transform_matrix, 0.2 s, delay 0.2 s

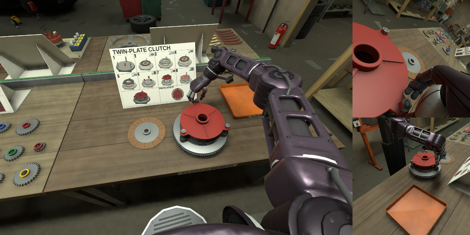R 565 -222 979, 0 1 -100, -14 99 1, 29, tips 13 18 105, 20 60 106, 5 61 105, -8 34 55, -18 33 49. Base. Head -13 52. Camera 125 -20 1450, 60 -14 -79, -23 -97 0
matrix: -0.990 -0.139 -0.003 0.565 -0.139 0.990 0.005 -0.222 0.002 0.006 -1.000 0.979; gripper: 0.029; thumb: 0.013 0.018 0.105; index: 0.020 0.060 0.106; middle: 0.005 0.061 0.105; ring: -0.008 0.034 0.055; little: -0.018 0.033 0.049
base: 0.000 0.000 0.000
head: -0.231 0.907

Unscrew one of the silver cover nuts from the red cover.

matrix: -0.900 0.435 -0.003 0.565 0.435 0.900 -0.006 -0.223 0.001 -0.007 -1.000 0.978; middle: 0.005 0.060 0.106
